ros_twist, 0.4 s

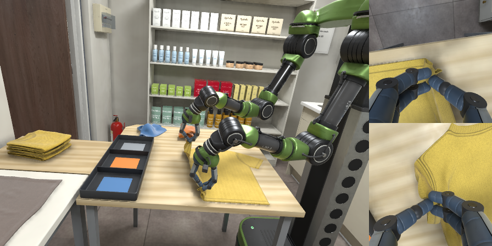R 627 -14 96, 0 0 -100, -98 18 0, 0, tips 0 -5 141, 12 6 144, -12 6 144. L 587 296 56, 0 -1 -100, 97 -25 0, 0, tips 0 6 143, 12 -7 144, -12 -6 144. Base. Camera 706 965 534, -5 -94 -34, -100 2 8

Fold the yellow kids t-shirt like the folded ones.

right_twist: {linear: {x: -0.080, y: -0.001, z: 0.064}, angular: {x: 0.00, y: 0.00, z: 0.00}}
right_gripper: {position: 0.000}
right_thumb: {thumb_x: 0.000, thumb_y: 0.000, thumb_z: 0.000}
right_index: {index_x: 0.000, index_y: 0.000, index_z: 0.000}
right_middle: {middle_x: 0.000, middle_y: 0.000, middle_z: 0.000}
left_twist: {linear: {x: -0.029, y: 0.001, z: 0.025}, angular: {x: 0.00, y: 0.00, z: 0.00}}
left_gripper: {position: 0.000}
left_thumb: {thumb_x: 0.000, thumb_y: 0.000, thumb_z: 0.000}
left_index: {index_x: 0.000, index_y: 0.000, index_z: 0.000}
left_middle: {middle_x: 0.000, middle_y: 0.000, middle_z: 0.000}
cmd_vel: {linear: {x: 0.000, y: 0.000}, angular: {z: 0.000}}
